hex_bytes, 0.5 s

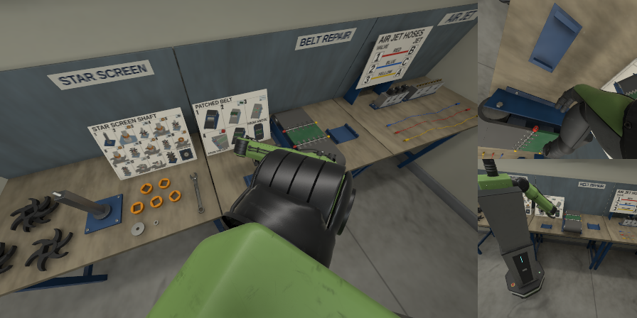R 179 637 486, 93 11 35, -21 94 27, 71, tips 14 4 124, 24 89 125, 7 90 125, -10 40 66. Base. Head -56 56. Camera 788, 0 83 56, 100 0 0

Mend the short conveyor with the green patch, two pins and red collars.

done
